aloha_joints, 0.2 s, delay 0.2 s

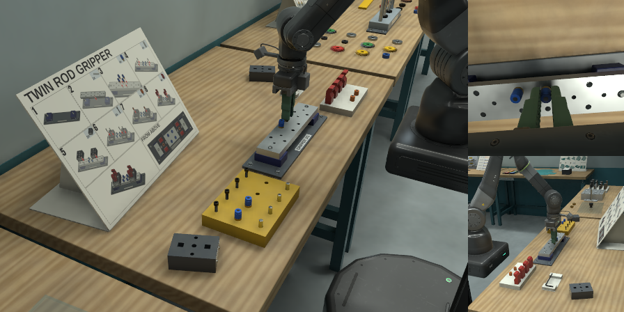R joints -32 35 106 0 39 32, 427 155 68, 0 0 -100, 1 -100 0, 13. Torso joints 501. Base. Camera 53 1173 616, 39 -75 -53, -88 -47 1
[-0.563, 0.606, 1.852, 0.002, 0.687, 0.553, 0.11, 0.501, 0.000, 0.000, 0.000]

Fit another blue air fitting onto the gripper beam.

[-0.562, 0.631, 1.856, 0.002, 0.659, 0.553, 0.00, 0.501, 0.000, 0.000, 0.000]
